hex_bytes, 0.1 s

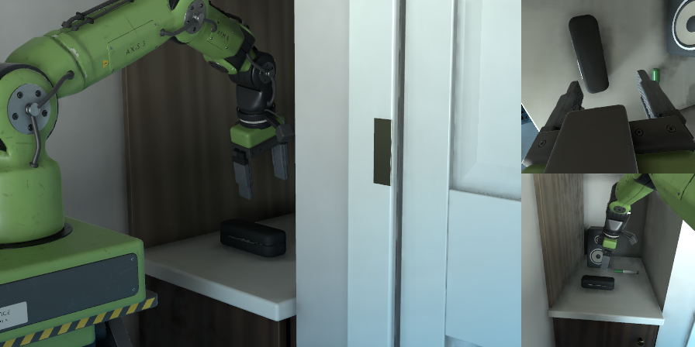R 1 318 1565, 8 95 30, 72 -27 64, 80. Camera 451, 0 19 98, 100 1 0

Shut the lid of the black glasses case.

7EA8017DA806804804274
